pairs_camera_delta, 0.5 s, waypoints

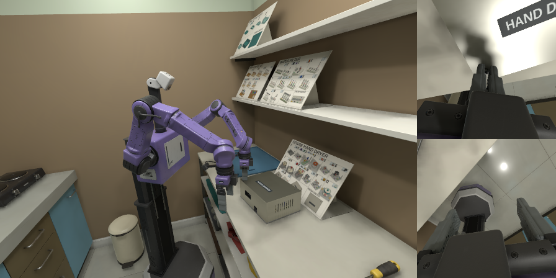R 73 245 766, 8 95 30, -36 31 -88, 94. L 207 218 1070, 8 95 31, -21 32 -93, 7. Base. Camera 682, -8 -95 -30

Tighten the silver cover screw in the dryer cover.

R: position x=+0 y=+0 z=+0 | L: position x=+1 y=+0 z=-1 rotation rx=+5.5 ry=+69.0 rz=+22.4 grip=-7 | base forward=+0 left=+0 turn_left=+0.0
